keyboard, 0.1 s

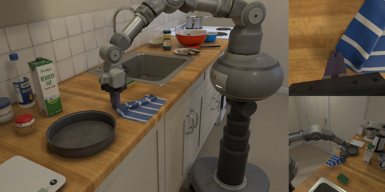R -140 456 887, 0 100 0, 93 0 -36, 2. Camera 1380, -2 43 90, 100 4 0

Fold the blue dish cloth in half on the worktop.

> x2
